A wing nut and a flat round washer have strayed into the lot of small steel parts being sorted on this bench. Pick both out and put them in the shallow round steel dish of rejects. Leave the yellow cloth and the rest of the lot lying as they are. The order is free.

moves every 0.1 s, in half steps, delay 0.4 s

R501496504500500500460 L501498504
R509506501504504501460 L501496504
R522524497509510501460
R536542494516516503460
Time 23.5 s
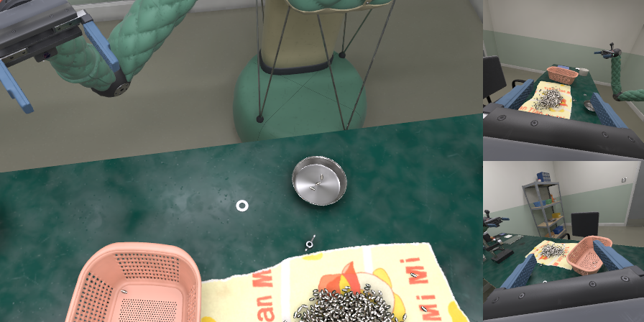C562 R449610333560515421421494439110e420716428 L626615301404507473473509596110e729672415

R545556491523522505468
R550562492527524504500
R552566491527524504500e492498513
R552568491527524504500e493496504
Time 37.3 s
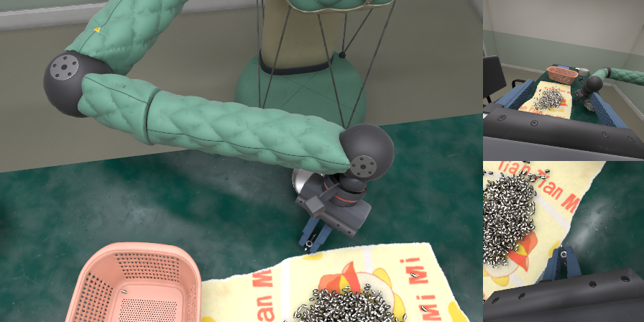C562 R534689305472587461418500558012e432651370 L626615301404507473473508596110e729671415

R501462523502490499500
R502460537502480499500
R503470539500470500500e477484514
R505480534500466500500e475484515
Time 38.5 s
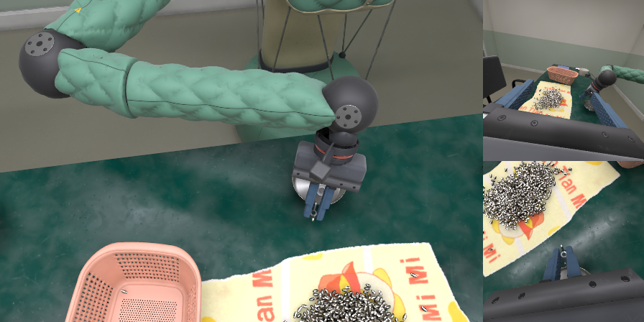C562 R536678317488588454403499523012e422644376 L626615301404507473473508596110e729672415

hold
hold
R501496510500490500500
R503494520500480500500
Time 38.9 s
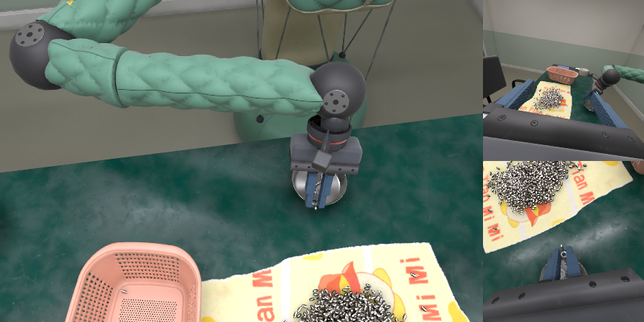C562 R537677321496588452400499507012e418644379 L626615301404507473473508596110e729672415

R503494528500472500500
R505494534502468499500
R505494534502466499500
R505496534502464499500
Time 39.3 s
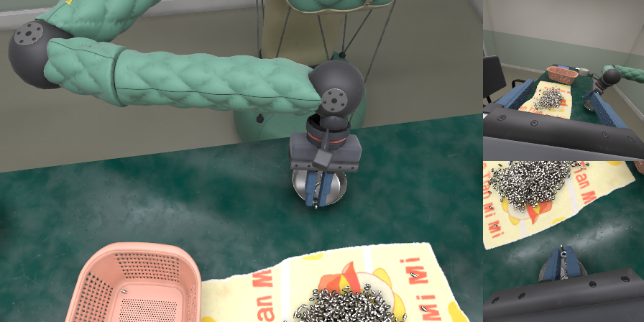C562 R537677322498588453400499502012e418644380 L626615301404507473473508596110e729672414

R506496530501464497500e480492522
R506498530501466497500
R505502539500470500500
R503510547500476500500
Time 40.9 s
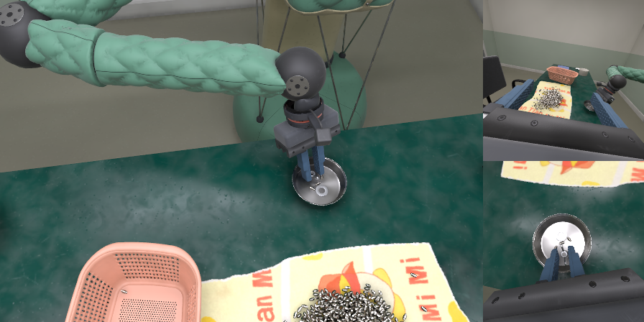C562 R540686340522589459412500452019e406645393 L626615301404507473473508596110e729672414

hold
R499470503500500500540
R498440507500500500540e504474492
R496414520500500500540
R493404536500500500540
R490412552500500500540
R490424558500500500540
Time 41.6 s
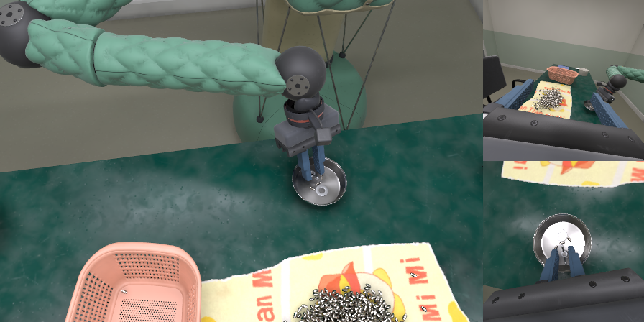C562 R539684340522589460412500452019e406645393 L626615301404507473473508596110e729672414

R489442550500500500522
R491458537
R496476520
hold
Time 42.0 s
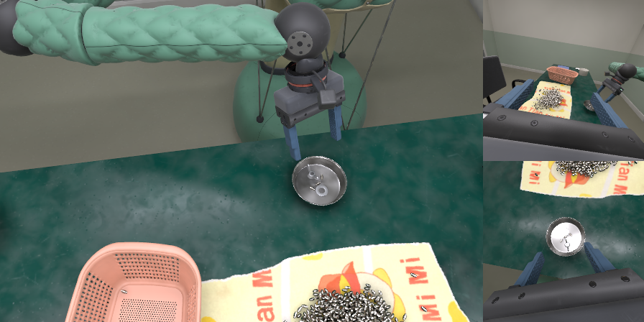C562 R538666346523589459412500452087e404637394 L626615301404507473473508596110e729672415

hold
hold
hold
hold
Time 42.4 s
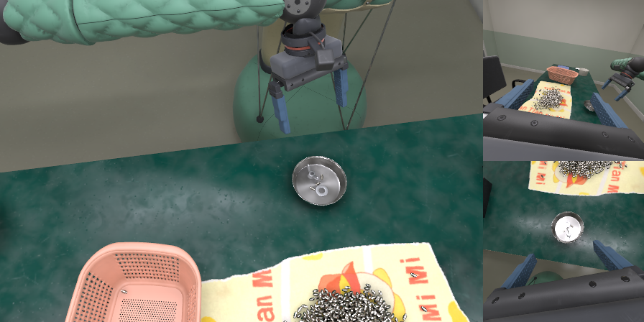C562 R536657354523588459412500452109e402633395 L626615301404507473473508596110e729672414

hold
hold
hold
hold
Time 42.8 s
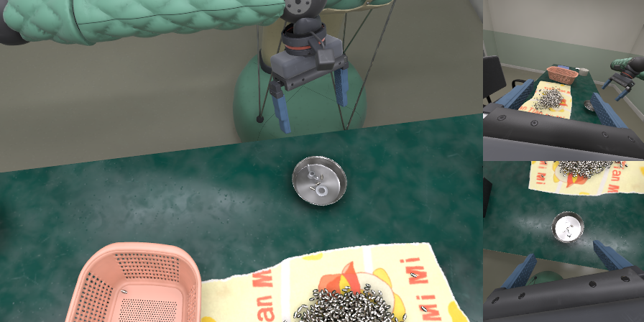C562 R536657354523589459412500452109e402633395 L626615301404507473473508596110e729672414

hold
hold
hold
hold
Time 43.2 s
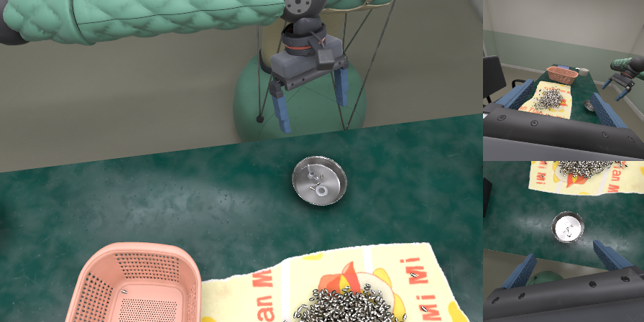C562 R536657354523589459412500452109e402633395 L626615301404507473473508596110e729672414

done
